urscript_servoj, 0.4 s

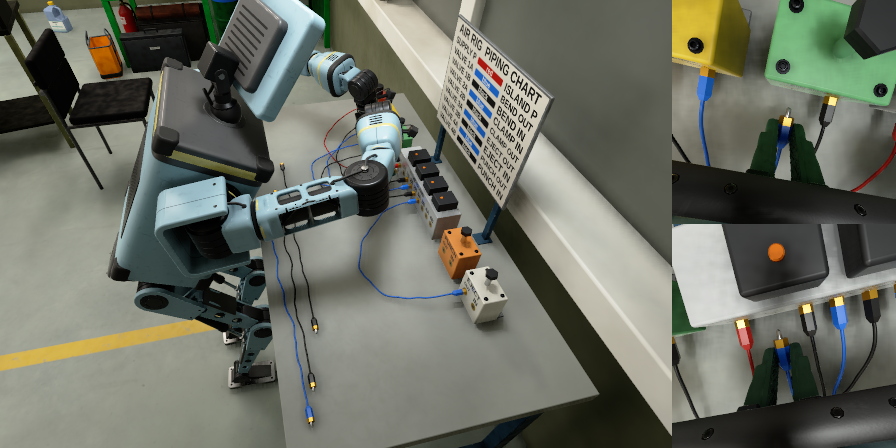R joints 128 3 -95 76 -97 83 -105, 578 44 60, 26 0 -97, -1 -100 0, 14. L joints 123 43 -89 101 80 -84 57, 580 214 60, 26 0 -97, -1 -100 -1, 14. Torso joints 355. Base. Camera 191 -851 861, 16 66 -74, 97 -23 0
servoj([2.2257, 0.0523, -1.6577, 1.3342, -1.6919, 1.4494, -1.8312]) # right
rq_move(223) # right
servoj([2.1545, 0.7506, -1.5600, 1.7572, 1.3896, -1.4706, 1.0027]) # left
rq_move(223) # left
set_torso([0.355])
set_base([0.000, 0.000, 0.0000])

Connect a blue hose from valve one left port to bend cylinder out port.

servoj([2.2088, 0.0414, -1.6669, 1.2926, -1.7030, 1.4316, -1.8584]) # right
rq_move(255) # right
servoj([2.1580, 0.7342, -1.5921, 1.7166, 1.3875, -1.4338, 0.9827]) # left
rq_move(255) # left
set_torso([0.353])
set_base([0.000, 0.000, 0.0004])
